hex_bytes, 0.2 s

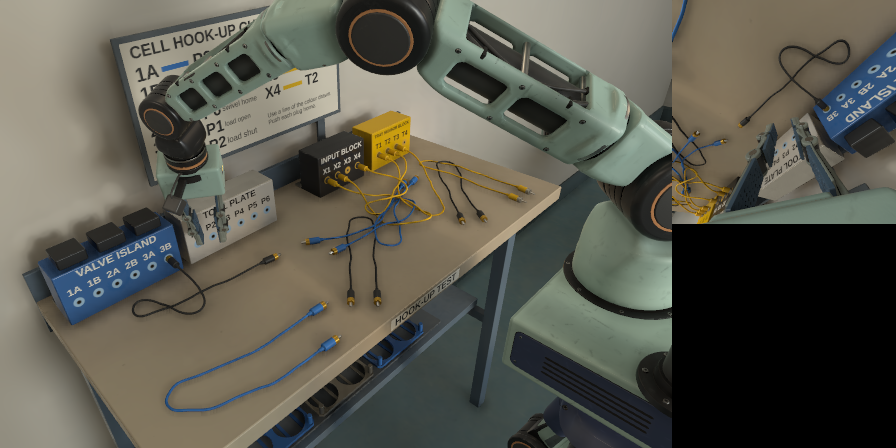R -248 514 765, -4 95 31, -99 1 -16, 28. Base. Camera 620, -2 55 83, 100 4 0

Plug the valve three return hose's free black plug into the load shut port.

7B96F381F8FE7F3B00CC7800800800
